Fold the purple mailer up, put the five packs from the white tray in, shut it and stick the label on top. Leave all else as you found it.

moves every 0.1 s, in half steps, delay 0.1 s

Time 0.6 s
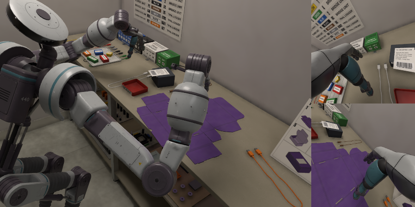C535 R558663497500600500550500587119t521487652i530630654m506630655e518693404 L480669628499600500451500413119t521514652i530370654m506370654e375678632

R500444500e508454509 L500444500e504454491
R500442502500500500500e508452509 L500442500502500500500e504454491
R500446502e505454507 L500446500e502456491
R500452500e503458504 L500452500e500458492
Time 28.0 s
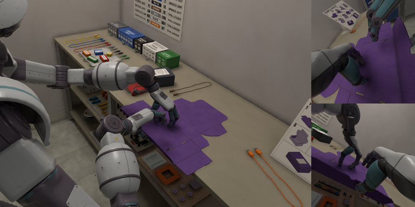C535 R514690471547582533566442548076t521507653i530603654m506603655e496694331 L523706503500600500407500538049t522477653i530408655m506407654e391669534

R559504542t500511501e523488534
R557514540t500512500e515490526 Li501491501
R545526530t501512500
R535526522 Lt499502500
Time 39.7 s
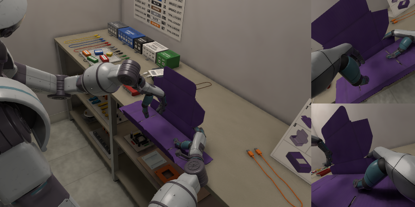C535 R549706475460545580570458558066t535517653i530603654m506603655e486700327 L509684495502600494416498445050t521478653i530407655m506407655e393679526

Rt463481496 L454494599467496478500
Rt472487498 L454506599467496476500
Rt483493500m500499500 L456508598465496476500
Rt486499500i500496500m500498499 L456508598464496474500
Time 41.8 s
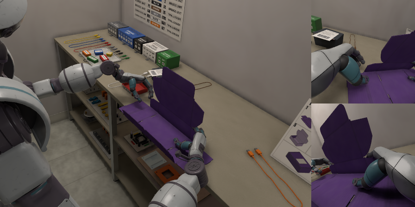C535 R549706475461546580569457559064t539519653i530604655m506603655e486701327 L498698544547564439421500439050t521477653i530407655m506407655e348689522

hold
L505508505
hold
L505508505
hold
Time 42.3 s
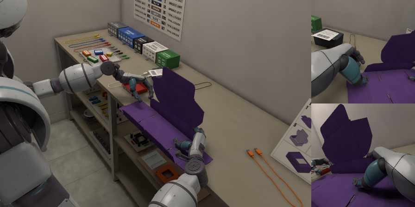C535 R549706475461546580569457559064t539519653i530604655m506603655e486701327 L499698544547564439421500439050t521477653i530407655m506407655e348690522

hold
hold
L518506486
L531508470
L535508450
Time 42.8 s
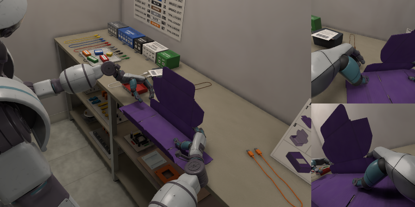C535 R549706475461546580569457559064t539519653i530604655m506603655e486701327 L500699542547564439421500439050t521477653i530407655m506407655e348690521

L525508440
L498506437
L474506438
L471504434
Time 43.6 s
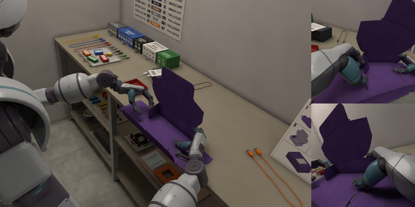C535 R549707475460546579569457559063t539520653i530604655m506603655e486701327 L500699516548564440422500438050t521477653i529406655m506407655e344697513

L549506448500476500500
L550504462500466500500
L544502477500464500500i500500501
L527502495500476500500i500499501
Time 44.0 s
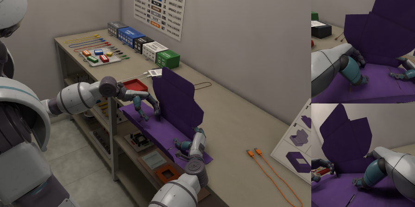C535 R549707475460546579569457559063t539520653i530604655m506603655e486701327 L509699506558564449434500425049t521477653i530408654m506407655e352706501

L506502509500494502500
L480502522500516502500
L457500531500532500500i500498500
L436498549500536500500
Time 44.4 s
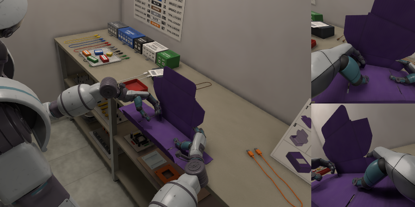C535 R549707475460546580569458559063t539520653i530604655m506603655e486701327 L508699507557565449434500425049t521477653i530408655m506407655e354708497

L424498568498532500500
L418498581498520500500
L416500583498510500500
L415502565
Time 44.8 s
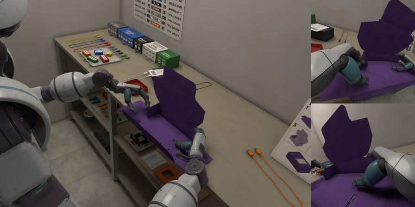C535 R549707475460546579569458559063t539520653i530604655m506603655e486701327 L492698519547564440421500438050t521477653i530406655m506407655e339695514

L416504541
L418510498
L432514464
L474518442
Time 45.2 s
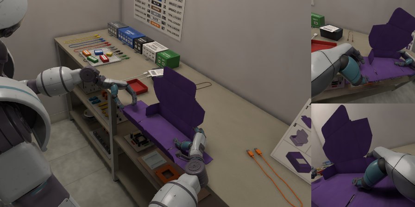C535 R549707475460546579569458559063t539520653i530604655m506603655e486701327 L475698523547564440421500439050t521477653i530406655m506407655e321687516

L520518445
L556516473
L570510503
L574504522
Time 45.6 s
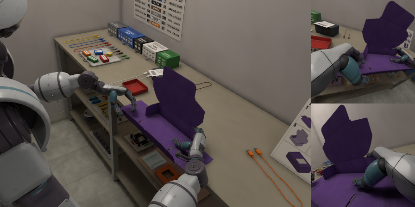C535 R549707475460546580569458559063t539520653i530604655m506603655e486701327 L479701515547564439421500439050t521477653i530406655m506407655e320690512

L574502522
L574498514t501499500
L575498496
L568498475500502500500
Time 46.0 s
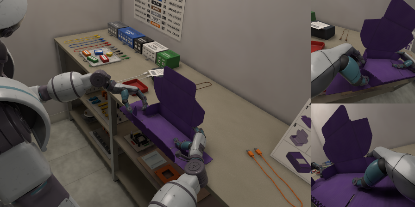C535 R549707475460546580569458559063t539520653i530604655m506603655e486701327 L493700518546564439420500439051t521479653i530406655m506407655e335693515

L559500460500504500500t501498500
L552500451502508500500
L543500449502510500500t502498500i500501500
L532502457500512500500
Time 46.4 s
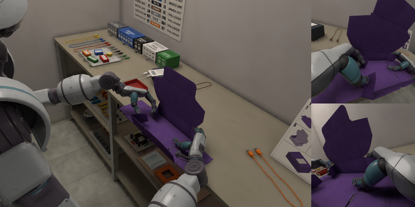C535 R549707475461546580569458559063t539520653i530604655m506603655e486701327 L504699509544564437418500443050t521477653i530406655m506407655e347697514

L524502469498510500500
L513504485
L507504497500502500500
Lt500501500
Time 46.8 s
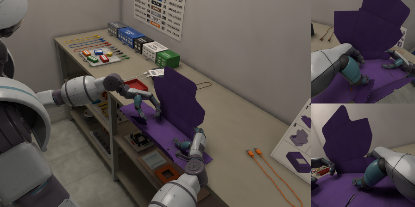C535 R549707475460546580569458559063t539520653i530604655m506603655e486701327 L507699503540564435415500448048t522476653i530407655m506407654e353697513

Lm500499500
hold
L501502514500498500500t499504500i500497500m500496500
L494498534500496500500t499509500i500493500m500492500
L477496558500492500500t499514500i500490500m500487500
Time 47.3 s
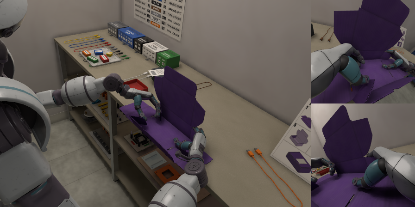C535 R549707475460546580569458559063t539520653i530604654m506603655e486701327 L507699504541564435415500447049t522477653i530407655m506407654e353697513

L456494576500488500500t499517499i500489500m500484499
L436496569507484497500t500518499i500489500m500482499
L422500542518486488500i500488500m500490500
L418502510529488482500t500508500i500489499m500493500
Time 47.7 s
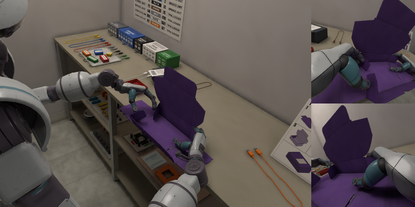C535 R549707475460546580569458559063t539520653i530604655m506603655e486701327 L499697517546565440419502441082t521494653i530394655m506389654e343694516

L421504493535490481500i500491500m500497501
L424502486535490481500
L426504484535492479500
L426506484535492479500
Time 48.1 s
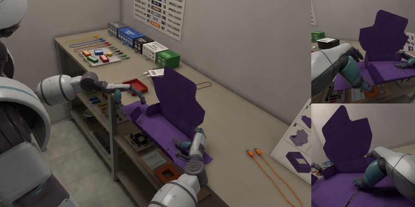C535 R549707475461546580569458559063t539520653i530604655m506603655e485701327 L483697518559570459426526438100t521502653i530382655m506382655e322695507

L426508486535492481500
L430510485535492481500
L434514486535492479500
L443526491535492479500
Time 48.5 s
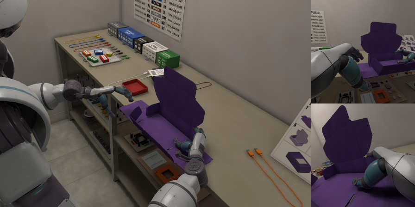C535 R549707475460546580569458559063t539520653i530604655m506603655e485701328 L468697515570568480435550443100t521502653i530381655m506382655e303695491

L454536495535492479500
L467550500537490479500
L478560502535490479500
L487570505535490481500
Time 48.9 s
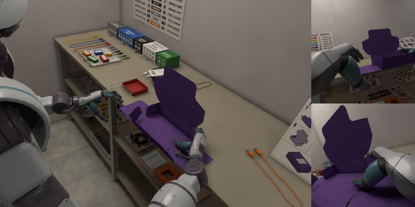C535 R549707475461546580569457559063t539520653i530604655m506603655e485701327 L458702515580560500447572455100t521502653i530381655m506382655e292696474

L493572505535492481500
L495576507535492481500
L496576509535492479500
L498572509533492481500
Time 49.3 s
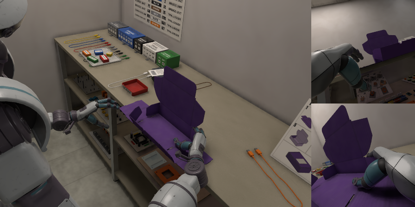C535 R549707475461546580569458559063t539520653i530604655m506603655e485701327 L456715516587545519460588473100t521502653i530381655m506382655e294701461

L498564509528492484500
L499546506520494490500
L503526504
L505508503502500500500
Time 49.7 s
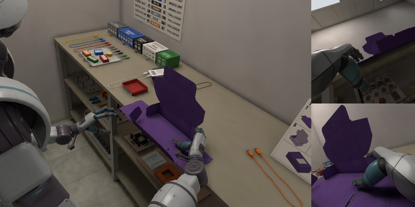C535 R549707475461546580569458559063t540520653i530604655m506603655e485701327 L455726518590530531472595490100t521502653i530381655m506382655e300707455

hold
hold
hold
hold
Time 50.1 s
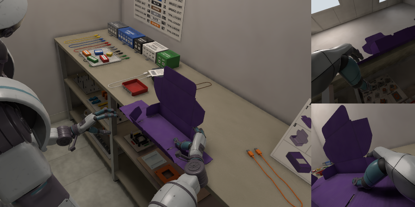C535 R549707475461546580569458559063t539520653i530604655m506603655e485701327 L455727518590529531473596491100t521502653i530381655m506382655e301707455

L500502502
hold
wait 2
L518512507
L535522512
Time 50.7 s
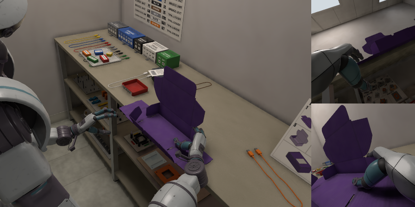C535 R549707475461546580569458559063t539520653i530604655m506603655e485701327 L455727518590529531472596491100t521502653i530381655m506382655e301707455

L550526515
L554522518
L552510518
L544498516
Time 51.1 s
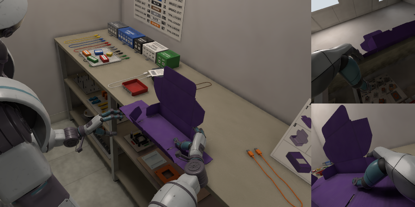C535 R549707475461546580569458559063t540520653i530604655m506603655e485701327 L464731521591529531473596491100t521502653i530381655m506382655e309711458

L527478511499500504500
L511460506497500507500
L507446505496498511500
L511438506495498515500
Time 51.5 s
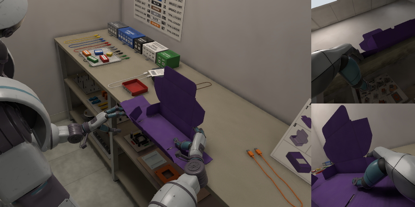C535 R549707475461546580569457558063t540520653i530604655m506603655e485701327 L468725522590532531470595490100t521502653i530381655m506383655e312712460

L522428506492496520500m500499499
L525424501490492524500
L527420493489490527500
L527418483489488527500i500498499
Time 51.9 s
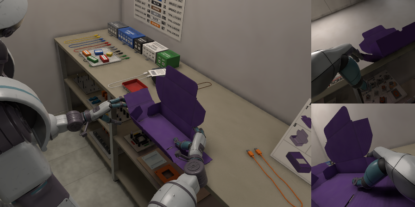C535 R549707475461545580570457558063t540520653i530605654m506603655e485701328 L472711523583546532457589483099t521502653i530383655m506382654e311711460

L527422470490484522500
L526432456492480520500
L531442447491478518500
L534446446491478516500e613530380
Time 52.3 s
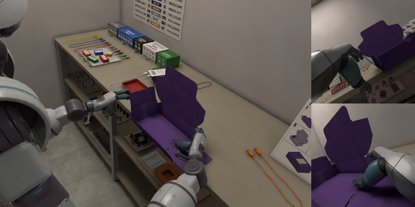C535 R549707475461545580570457558063t540520653i530604654m506603655e485701327 L476697516571560537447580472100t521502653i530382654m506382654e322717448

L541458449491476514500e611520401
L546468452492476514500e602512427
L552478455491480516500e596508457
L556484461489484516500e589506489
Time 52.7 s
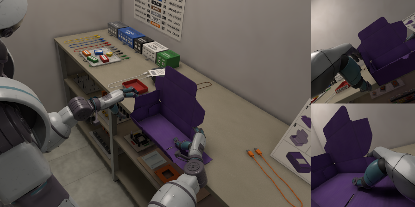C535 R549707475461545580570457558063t540520653i530604654m506603655e485701328 L483689506558569543445572458100t521502653i530381654m506382654e343721428

L557494469485486517500e586506514
L556500475483490520500e586504534
L558504485482498522500e586502563
L558508495479502527500e585498590
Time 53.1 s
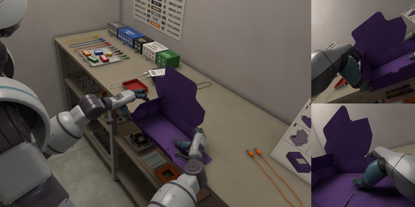C535 R549707475461545580569457558063t540520653i530604654m506603655e485701328 L493687499546579540442561446101t521503653i529381654m506382654e361723429

L553514502477506529500t501499501e578492617
L545516503475510529500i501501501e570486631
L534518506475510529500i502501501e557482625
L525516505478510525500i502502501e546480603
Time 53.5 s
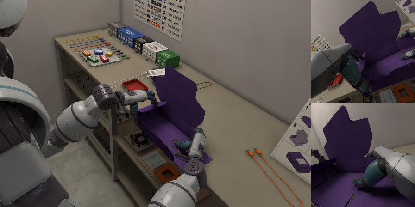C535 R549707475461545580570457558063t540521653i530604654m506603655e485701328 L501690498531591526430541441102t521504653i529381654m506382654e376721449

L517510505487506515500t501498500e526484562
L509510502493504507500
Li500501500
Lt501498501
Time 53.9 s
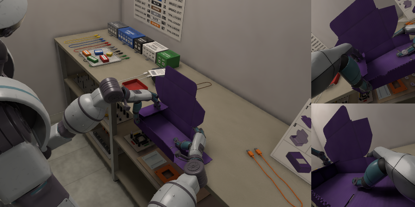C535 R549707475461545580569457558063t540520653i530604654m506603655e485701328 L503691498524595518425530441100t521503653i531382655m506382654e382718462

hold
L508506509498504502500i500501500
L513506516495508507500e510490541
L516510519491512514500t500498500m500502500e515480568
L514520518487514519500t499494501i500503501m500503501e514474585
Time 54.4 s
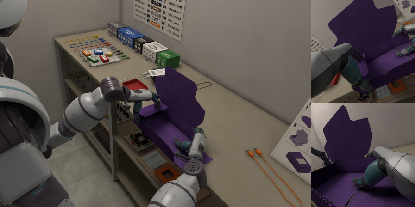C535 R549707475461545580569457558062t540521653i530604654m506603655e485701328 L504691499522596517423528442100t522503654i530383655m506382654e383718465

L511528512485514519500t499492501i499504501m500503501e509474578
L506534509487512519500t499494501e502478565
L506526509490510512500i500501500e500484543
L504520509
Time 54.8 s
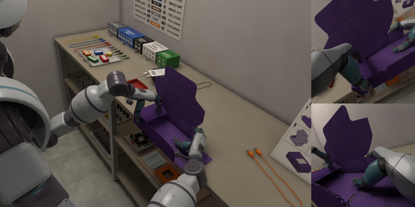C535 R549707475461545580569457558062t540521653i530604654m506603655e485701328 L505695500512599508416514448095t522501654i530386656m506384654e385713480

L503514507496502503500
hold
hold
L503520506494506509500t499496500e502486532
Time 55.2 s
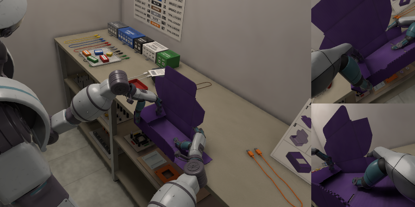C535 R549707475461545580569457558062t540521653i530604654m506603655e485701328 L504696501510599506414511449095t523501654i530386656m506384655e385712483

R498528502 L503532506489512518500e503476556
R502528500 L500544510491512518500t499497500e493480548
R503528495 L496548511494508509500t499498500i500499499e479496518
R506528491 L489540514496506503500t499499500
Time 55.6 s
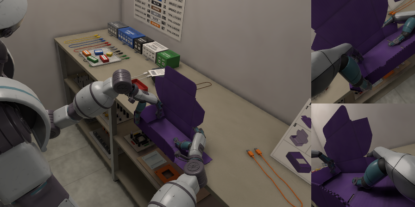C535 R549707475461545580569457558062t540521653i530604654m506603655e485701327 L504700501502600501411502454094t522500654i530386656m506384655e384709490

R510526488 L484524521t499500500i500498500
R511526486 L483508528t499501500i500498500
R511524486 L485500527i500499500
R509524486 L485496527500498502500
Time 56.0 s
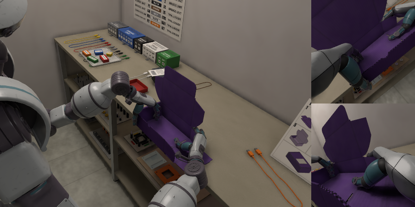C535 R550707474461545580570457558061t541522653i530603655m506603655e485701327 L501705504501600500409501457096t522500654i530384655m508383655e379709492

L483492530
R505522493 L484490532i500499500m495500500
L485490529t500499500
L490492522t500498500i499500500m495502499
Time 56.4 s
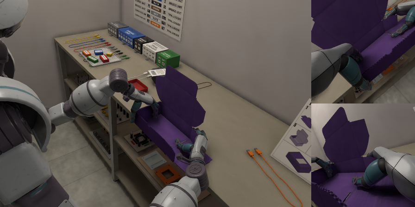C535 R551708473461545580570458557060t542523653i530603655m506603655e484701326 L498704507500600499409500459097t521501654i530384655m511381655e377708494

Lt500502499i500499499m497501499
R502502502500500500500 L502502502500500500500
Li500498500m495501500
Lt500501500m495502500
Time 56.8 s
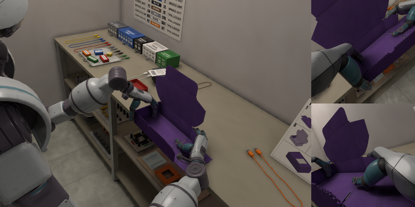C535 R551707473461545581571459557061t540522653i530603655m506603655e485701326 L497703508499600499408499461099t521501653i530383654m510381654e376708495

Lm495502500
Lm494502499
Lm494502500
R500526492498498492500 L498498511502492500500
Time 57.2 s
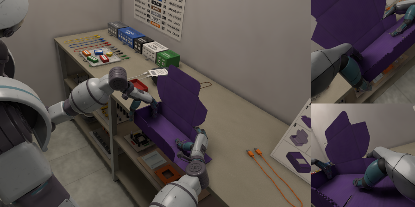C535 R551706474461544581571459557064t536518654i529603655m506603655e485701326 L497703507499600499408499461100t521502653i530381655m507381654e376708495

R501540485498498488500 L493494518502486498500
R501544484497498486500 L491492518502486498500
Lm495503500
Lm494503499
